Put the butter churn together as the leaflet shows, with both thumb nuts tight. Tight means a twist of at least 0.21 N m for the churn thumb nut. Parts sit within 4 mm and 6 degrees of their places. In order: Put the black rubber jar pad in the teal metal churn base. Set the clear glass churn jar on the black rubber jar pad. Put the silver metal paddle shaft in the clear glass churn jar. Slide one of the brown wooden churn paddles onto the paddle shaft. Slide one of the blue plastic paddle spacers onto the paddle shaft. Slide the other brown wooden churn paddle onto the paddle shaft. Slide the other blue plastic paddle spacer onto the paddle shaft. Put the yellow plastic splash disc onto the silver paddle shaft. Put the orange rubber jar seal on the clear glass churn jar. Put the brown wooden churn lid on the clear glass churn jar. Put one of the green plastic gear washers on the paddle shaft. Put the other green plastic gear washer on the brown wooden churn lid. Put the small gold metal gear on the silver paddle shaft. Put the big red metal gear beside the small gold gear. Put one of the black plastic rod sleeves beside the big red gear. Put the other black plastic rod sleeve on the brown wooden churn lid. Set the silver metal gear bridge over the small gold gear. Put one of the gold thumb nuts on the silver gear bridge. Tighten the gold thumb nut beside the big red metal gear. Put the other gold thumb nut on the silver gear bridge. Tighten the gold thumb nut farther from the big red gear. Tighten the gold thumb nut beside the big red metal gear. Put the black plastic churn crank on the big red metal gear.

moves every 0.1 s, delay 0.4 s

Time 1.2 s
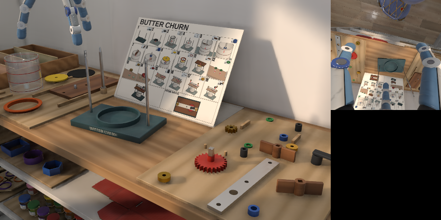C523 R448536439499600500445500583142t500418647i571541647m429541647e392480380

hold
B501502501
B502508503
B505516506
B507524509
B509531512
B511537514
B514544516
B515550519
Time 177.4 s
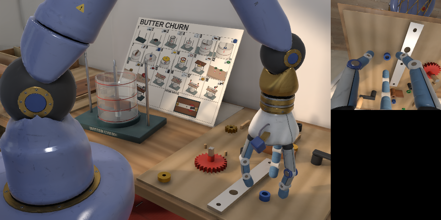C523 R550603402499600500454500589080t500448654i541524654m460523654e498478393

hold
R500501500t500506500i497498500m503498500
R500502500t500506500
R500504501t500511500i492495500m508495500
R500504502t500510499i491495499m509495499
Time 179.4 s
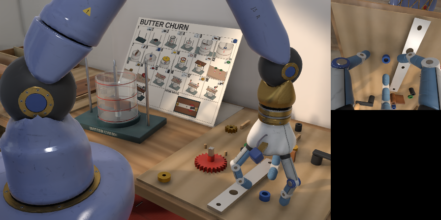C523 R550609404499600500454500589061t500453647i530517636m470517636e501481394

R500508500t500506499i499500500m501499500
R500508500t500497503i496498498m504497498
R500507500t500494503i499500500m501500500
R500506500t500500498
R500504500t500504497m499501501
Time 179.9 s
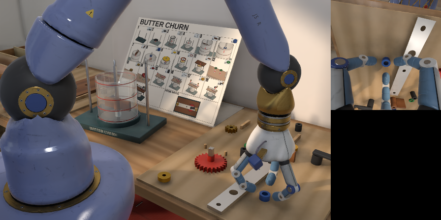C523 R550613404499600500454500589039t500471633i523513633m477513633e503483395

R500503500
Rt500503499
R500501500t500503500
hold
hold
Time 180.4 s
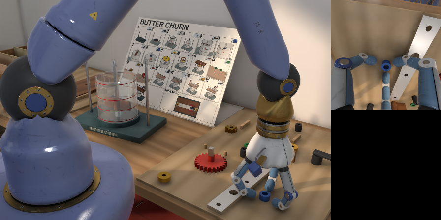C523 R550616404499600500454500589037t500471633i522513632m478513633e506485395

hold
R500501500
hold
R500501500
hold
hold
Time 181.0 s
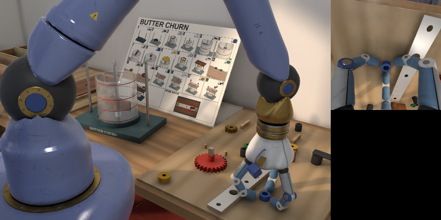C523 R550617404499600500454500589035t500474633i522513633m478513633e506485395

Rt500505500i496497500m504497500
hold
Rm504497500
Rt500504500i496498500m505497500
Ri496498500m505498500
Rt500503500i496498500m505498500
Rt500504500i496498500m505497500
Rt500504500i498499500m502499500
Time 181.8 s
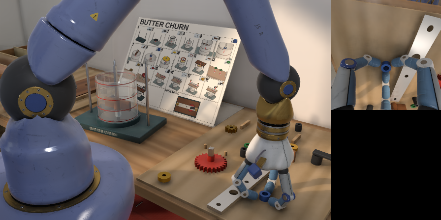C523 R550617404499600500454499589028t500478633i519511632m481511633e506486395

Rt500500499i498499499m502499499
Rt500501498i495497497m504497497
Rt500502497i495497496m505497496
hold
Ri496498497
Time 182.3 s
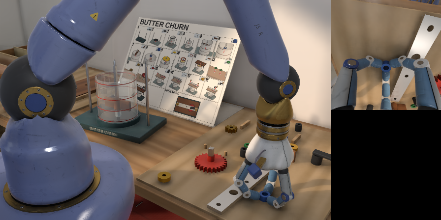C523 R550617404499600500454500589018t500483633i515509633m486508633e506486395

R500499500t500502499
R500497500m504499498
R500495500
R500493500
R500492500
R500491500
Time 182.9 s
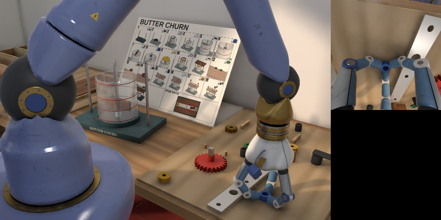C523 R550617404499600500454500589017t500483632i515508632m487507632e506486395

R500491500
R500491500
R500491500
R500491500
R500493500
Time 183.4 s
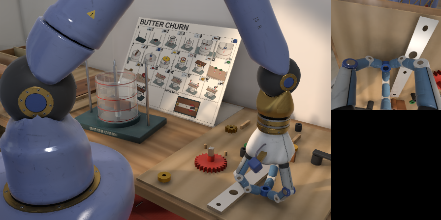C523 R550614404499600500454500589017t500483632i515508632m487507632e504483395

hold
R500499500
hold
hold
R500495500
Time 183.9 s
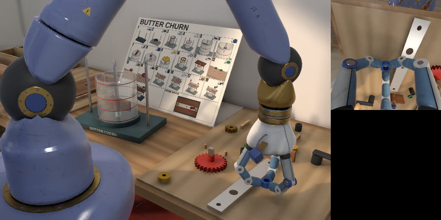C523 R550609404499600500454500589017t500483632i515508632m487507632e501481394

R500489500
R499484501
R497481503
R491481510
R484481517
R479480523
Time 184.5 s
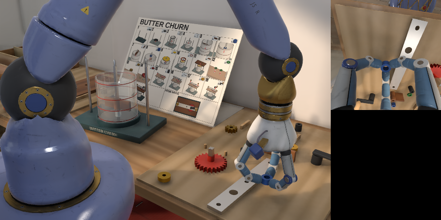C523 R550606404499600500454500589017t500483632i515508632m487507632e500480394

R475479527
R473477531
R471476532
R471476532
R471477531
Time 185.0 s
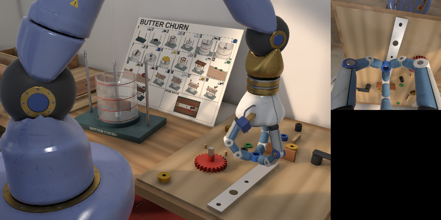C523 R544596411500600500454500589017t500483632i515508632m487507632e490474395

R471477531
R470476531
R470476532
R471476532
R471477532
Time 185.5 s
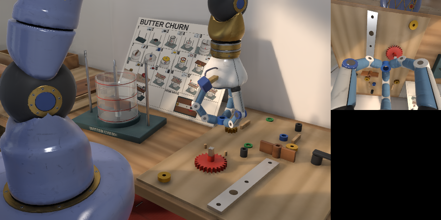C523 R529583428500600500454500589017t500483632i515508632m487507632e474468396

R471477532
R471477532
R470478533
R470481534
R470485535
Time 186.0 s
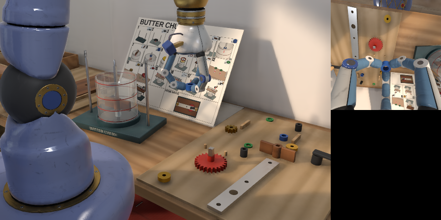C523 R515571444500600500454500589017t500483632i515508632m487507632e464465395

R470488535
R469491535
R469495536
R468498537
R468500537
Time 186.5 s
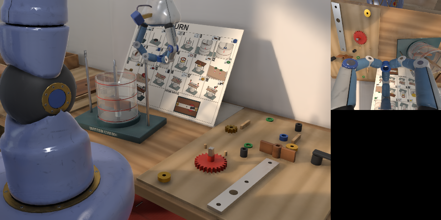C523 R497559464500600500454500589017t500483632i515508632m487507632e461465398

R468501537
R469501534
R472501531
R478504524
R484508518
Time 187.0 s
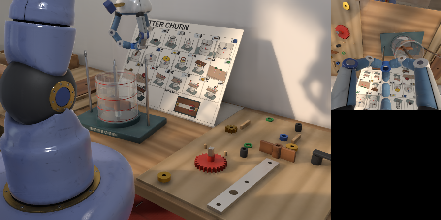C523 R482556483500600499454500589017t500483632i515508632m487507632e464469410

R491512510
R497515504
R500514500
R500510499
R500506499
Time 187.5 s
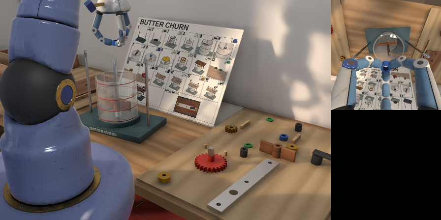C523 R468558499500600499454500589017t500483632i515508632m487507632e464474423

hold
hold
hold
R500503499
R500507499
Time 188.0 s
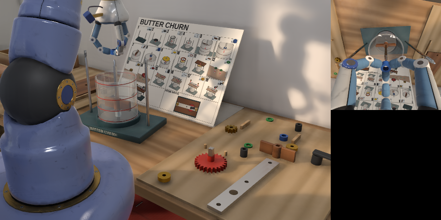C523 R466565501499600500454500589017t500483632i515508632m487507632e465476425

R500508499
R499508499
R499508500
R500508500
R500508500
R500507500
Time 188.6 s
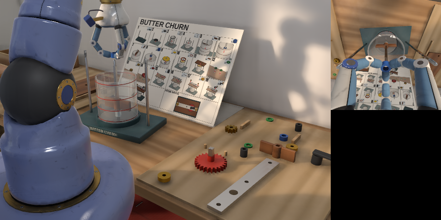C523 R466567501499600500454500589017t500483632i515508632m487507632e465476425

R500507500i496497497
R500507500
R500507500
R500506500
R500504500
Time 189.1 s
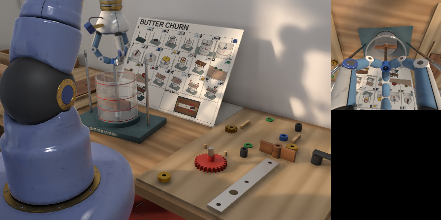C523 R466572501499600500454500589017t500483632i515508632m487507632e465477427

hold
hold
hold
R500503499
R500507500
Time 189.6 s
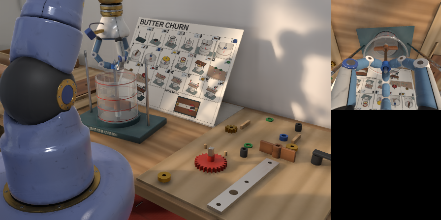C523 R466575501499600500454500589017t500482632i515508632m487507632e466478428

R500510500
R500511500
R500510500
R501510500
R500509500
R500506500
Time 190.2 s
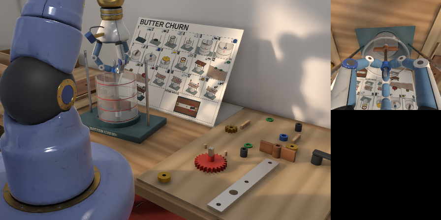C523 R466578501499600500454500589017t500482632i515508632m487507632e466479429

hold
hold
R500500499
hold
Rt500501499i496498498
